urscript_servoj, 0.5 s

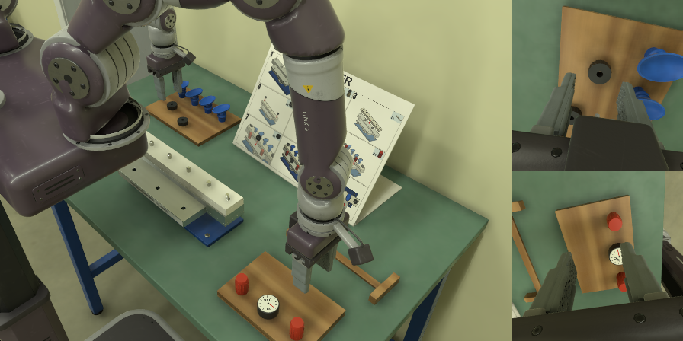R joints 64 38 31 101 1 10 -155, 211 -495 173, 0 0 -100, -100 0 0, 50. L joints 9 65 25 70 -1 21 82, 485 256 74, -1 0 -100, 100 0 -1, 48. Torso joints 933. Base. Camera -219 -786 838, 54 53 -65, 70 -71 0
servoj([1.1179, 0.6546, 0.5445, 1.7636, 0.0124, 0.1773, -2.7049]) # right
rq_move(120) # right
servoj([0.1573, 1.1282, 0.4412, 1.2155, -0.0128, 0.3603, 1.4271]) # left
rq_move(124) # left
set_torso([0.933])
set_base([0.000, 0.000, 0.0000])

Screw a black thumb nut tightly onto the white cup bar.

servoj([1.1177, 0.6546, 0.5444, 1.7640, 0.0109, 0.1777, -2.7031]) # right
servoj([0.1579, 1.1731, 0.4379, 1.1808, -0.0045, 0.3459, 1.4183]) # left
set_base([0.000, 0.000, -0.0002])
